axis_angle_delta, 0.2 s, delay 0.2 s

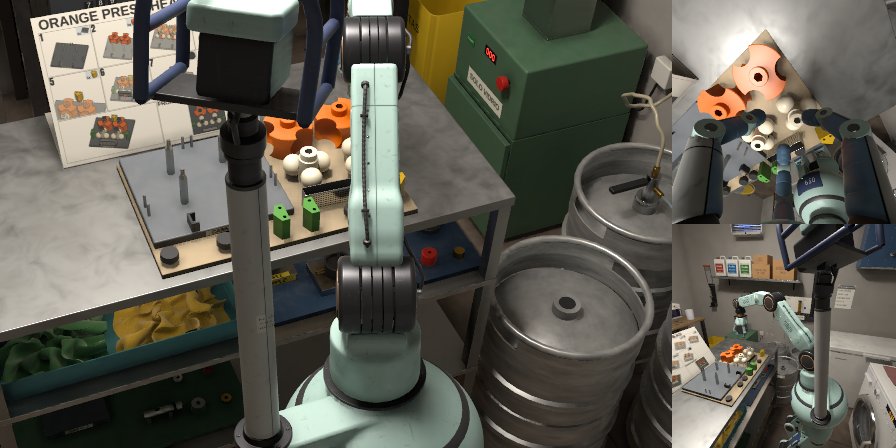R 546 -224 185, 0 0 -100, -93 -36 0, 47, tips 0 -32 147, 27 16 146, -28 16 146. Base. Camera -1016 544 1444, 66 -31 -69, -39 -92 4

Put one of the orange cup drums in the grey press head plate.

position: 5.9 0.6 -5.0; rotation: 0.00 0.00 1.00 13.0; gripper: 4.8; thumb: 0.0 0.1 -0.1; index: 0.1 0.0 0.0; middle: 0.0 0.0 0.0
